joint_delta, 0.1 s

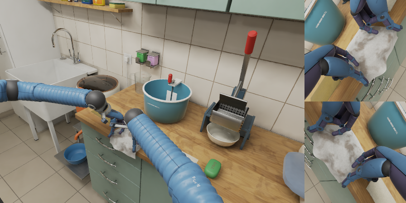R joints 78 51 -92 111 56 -60 49, 687 -191 18, -11 -3 -99, 93 34 -11, 26, tips 16 11 144, 15 71 142, 6 34 78, -9 31 71. L joints 66 26 -77 104 44 -79 55, 686 -46 19, -11 3 -99, -93 34 11, 28, tips 15 -11 144, 16 -72 142, 6 -36 78, -9 -31 71. Torso joints 432. Camera 179 -591 669, 72 46 -52, 57 -82 6

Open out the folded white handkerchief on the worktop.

R500500499497503498497501t498500500i499503501m500500501r500501499 L499501499498502499499501t499500500i499497501m500500501r500500500
